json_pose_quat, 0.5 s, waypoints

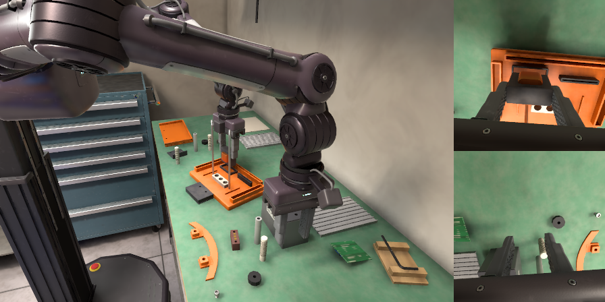R 559 -424 952, 0 0 -100, -99 -15 0, 40. L 514 6 909, 1 0 -100, 43 -90 0, 56. Base. Camera 373 -787 1329, 15 87 -46, 99 -17 0
{"right": {"position": [0.559, -0.424, 0.952], "rotation": [0.001, -0.757, 0.653, -0.001], "gripper": 0.040}, "left": {"position": [0.514, 0.006, 0.909], "rotation": [0.001, 0.975, 0.222, 0.003], "gripper": 0.056}, "base": [0.000, 0.000, 0.000]}

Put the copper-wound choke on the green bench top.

{"left": {"position": [0.536, 0.117, 0.925], "rotation": [0.002, 0.975, 0.221, -0.001], "gripper": 0.045}}
